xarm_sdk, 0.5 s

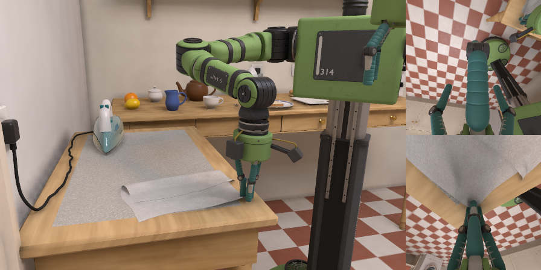R 468 -121 12, 1 -4 -100, -76 -65 2, 7. L 484 121 275, 0 0 -100, 0 -100 0, 102. Camera 1079 130 328, -83 -50 -26, -52 85 1
right.set_servo_cartesian([467.9, -121.5, 12.1, 179.1, -1.9, -49.6])
right.set_gripper_position(62)
left.set_servo_cartesian([484.1, 121.2, 274.8, 180.0, 0.0, 0.0])
left.set_gripper_position(850)

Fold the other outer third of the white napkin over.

right.set_servo_cartesian([469.1, -127.7, 9.0, 179.1, -1.7, -49.6])
right.set_gripper_position(66)
left.set_servo_cartesian([484.4, 121.0, 274.8, 180.0, 0.0, 0.0])
